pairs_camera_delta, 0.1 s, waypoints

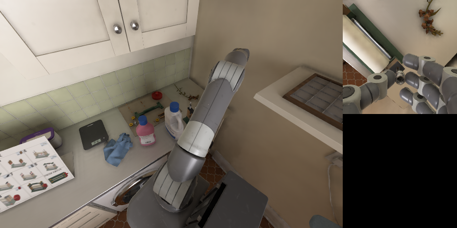R 322 -175 980, -21 52 83, 27 -78 56, 13, tips 0 -18 176, 30 13 178, 0 18 179, -30 11 178. Base. Head -49 49. Camera 861, 0 -65 -76

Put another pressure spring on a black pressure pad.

position x=+0 y=+3 z=+4 rotation rx=+0.3 ry=-0.2 rz=+0.1 grip=-13 thumb thumb_x=+0 thumb_y=+3 thumb_z=-1 index index_x=+0 index_y=-1 index_z=+0 middle middle_x=+0 middle_y=-3 middle_z=-1 ring ring_x=+0 ring_y=+0 ring_z=+0 | base forward=+0 left=+0 turn_left=+0.1 | head pan=+0.1 tilt=+0.0
